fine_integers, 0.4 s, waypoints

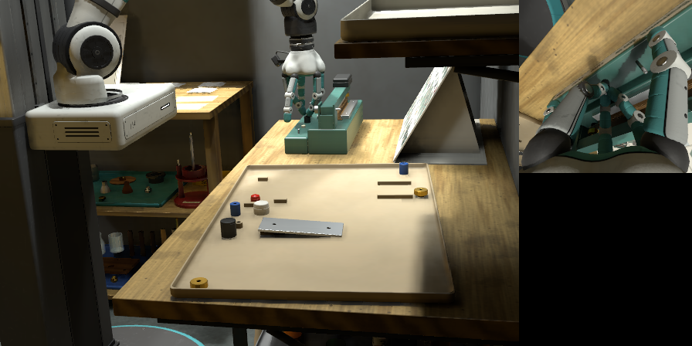R 442 374 73, 3 -1 -100, 100 -1 3, 1, tips 0 -6 146, 89 -29 145, 5 7 146, -6 8 146, -90 -29 145. Base. Camera 762 -1355 438, -24 93 -29, 97 23 -6
44184,37380,7258,22120,21956,268,65,0,-598,14602,8909,-2921,14488,531,730,14611,-623,780,14622,-8950,-2873,14457,0,0,0

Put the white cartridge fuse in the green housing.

44136,37404,7061,22119,21954,279,0,-100,202,14101,8953,-2939,14489,-66,131,14112,104,98,14022,-8961,-2869,14450,-1,6,-1
